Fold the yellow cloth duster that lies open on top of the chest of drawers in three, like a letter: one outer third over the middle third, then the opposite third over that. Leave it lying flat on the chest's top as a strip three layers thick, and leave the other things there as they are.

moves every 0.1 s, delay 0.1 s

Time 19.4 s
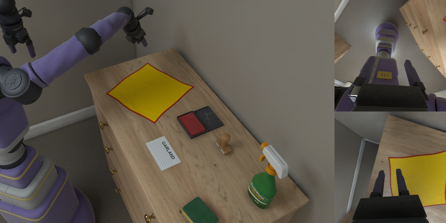C548 R478695516528589536579500439026e441644448 L377673467500600500596500471068e329637492

R498525498500500500500e503527503 L498525499e503529505
R498522498e502525503 L498523499e503527505
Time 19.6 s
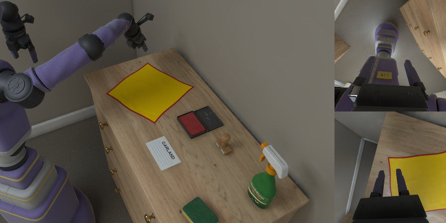C548 R478699516528589536579500439026e442649448 L377678467500600500596500471068e329643493

R497520498e502524503 L498522499e503525504
R497520498e502524502 L499521499e503525504
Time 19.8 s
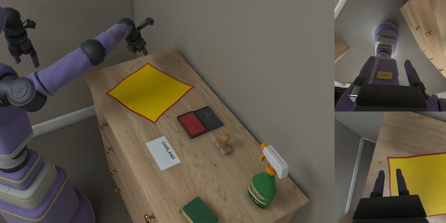C548 R478704516528589536579500439026e443654447 L377683467500600500596500471068e330648494

R498521498e503524502 L499521499e503525504
R498519498e502522503 L499519499e503523504
